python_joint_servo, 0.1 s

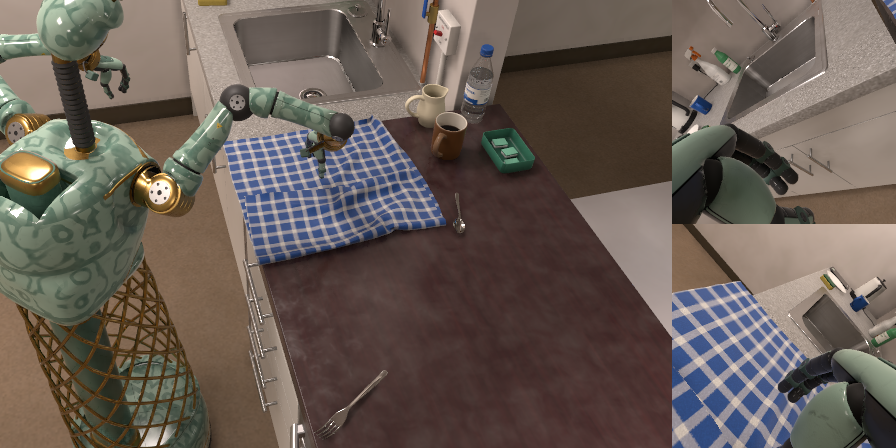R joints 133 9 -63 78 -108 92 59, 389 -349 86, -1 0 -100, 67 75 0, 60, tips 13 3 105, 18 75 106, 4 76 105. L joints 147 70 64 134 93 75 -126, 345 190 103, 0 0 -100, -98 17 0, 22, tips 13 -22 105, 18 -57 106, 4 -57 106. Torso joints 683. Camera -709 -927 1173, 63 30 -72, 48 -88 5
right.servo_j([2.319, 0.154, -1.104, 1.360, -1.892, 1.614, 1.038])
right.gripper.move(0.060)
right.move_thumb(0.013, 0.003, 0.105)
right.move_index(0.018, 0.075, 0.106)
right.move_middle(0.004, 0.076, 0.105)
left.servo_j([2.571, 1.216, 1.114, 2.335, 1.623, 1.310, -2.203])
left.gripper.move(0.022)
left.move_thumb(0.013, -0.022, 0.105)
left.move_index(0.018, -0.057, 0.106)
left.move_middle(0.004, -0.057, 0.106)
torso.move(0.683)

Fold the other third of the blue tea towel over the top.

right.servo_j([2.318, 0.089, -1.077, 1.409, -1.872, 1.596, 1.042])
right.gripper.move(0.044)
right.move_thumb(0.013, 0.013, 0.105)
right.move_index(0.018, 0.066, 0.106)
right.move_middle(0.003, 0.066, 0.105)
left.servo_j([2.570, 1.216, 1.114, 2.334, 1.623, 1.309, -2.204])
left.move_thumb(0.012, -0.022, 0.105)
left.move_middle(0.004, -0.057, 0.105)
